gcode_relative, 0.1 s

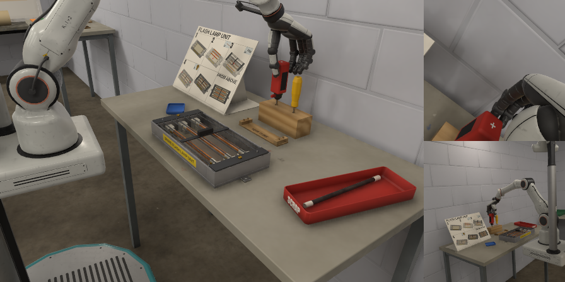R 810 -76 194, 3 -5 -100, 99 12 2, 50, tips 21 30 177, 30 101 178, 6 101 178, -18 98 173, -39 100 156. Base. Camera 78 -965 506, 41 79 -46, 89 -46 0

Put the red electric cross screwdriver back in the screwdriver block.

G91 G1 X-0.3 Y-23.4 Z11.0 A0.0 B0.0 C0.0 S76.9
M100 (thumb) 0.0 -4.3 0.0
M100 (index) 0.0 4.5 0.0
M100 (middle) 0.0 4.6 0.0
M100 (ring) 0.0 4.3 0.1
M100 (little) -0.4 6.0 -0.4
